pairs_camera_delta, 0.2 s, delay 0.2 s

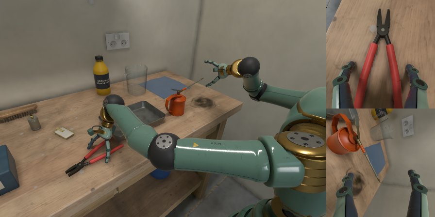R 183 -145 722, -62 -3 78, -8 -99 -9, 83, tips 0 -50 97, 0 49 97. L -216 149 574, -34 93 11, -80 -35 48, 83, tips 0 47 97, 0 -47 97. Camera 447, 5 -85 -52

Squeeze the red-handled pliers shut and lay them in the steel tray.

R: position x=+0 y=+0 z=+0 thumb thumb_x=+0 thumb_y=+0 thumb_z=+0 index index_x=+0 index_y=-1 index_z=+0 | L: position x=+0 y=+1 z=+1 rotation rx=+0.0 ry=+0.1 rz=+0.0 grip=-25 thumb thumb_x=+0 thumb_y=-13 thumb_z=+0 index index_x=+0 index_y=+14 index_z=+0
